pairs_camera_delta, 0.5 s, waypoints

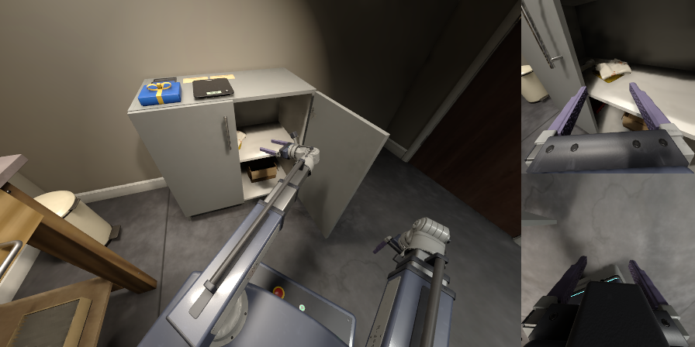R 482 335 661, 0 72 70, 50 61 -62, 80. L 37 -143 877, -75 -29 59, 64 -54 54, 80. Camera 1091, 0 -71 -70

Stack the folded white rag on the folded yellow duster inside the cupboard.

R: position x=+0 y=+0 z=+0 | L: position x=+38 y=+37 z=-46 rotation rx=+0.8 ry=+4.8 rz=+6.8
